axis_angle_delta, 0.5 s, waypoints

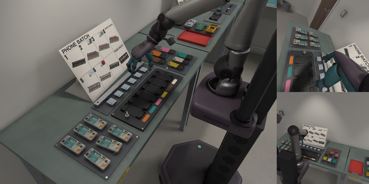R 399 148 179, 0 -1 -100, 59 81 0, 73, tips 15 4 125, 23 94 128, 6 91 125, -10 40 66, -21 39 59. Camera 5 819 737, 39 -64 -67, -85 -52 0

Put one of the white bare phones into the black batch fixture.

position: -1.9 11.2 -3.8; rotation: 0.01 0.00 1.00 18.5; gripper: 6.5; thumb: 0.0 0.2 -0.1; index: 0.0 -0.7 -0.2; middle: 0.0 -0.5 0.0; ring: 0.0 0.0 0.1; little: 0.0 0.0 0.1
